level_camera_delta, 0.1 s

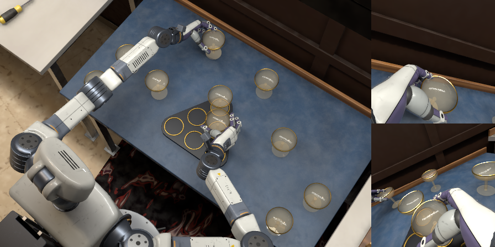R 39 1691 704, -29 54 79, 94 2 34, 96, tips 15 -12 123, 21 103 125, 4 106 125, -13 107 122, -28 104 102. L 20 1708 1055, 76 60 -25, -31 0 -95, 82, tips 14 3 125, 21 -97 127, 4 -91 126, -12 -92 122, -28 -93 108. Base. Camera 2560, -4 92 38, 100 5 0

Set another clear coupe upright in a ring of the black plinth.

Rt500500500i500503499m500500500r500500500l501500500 L500500500500500500485t501489502i500505500m500500500r500500500l500500500 B500500500
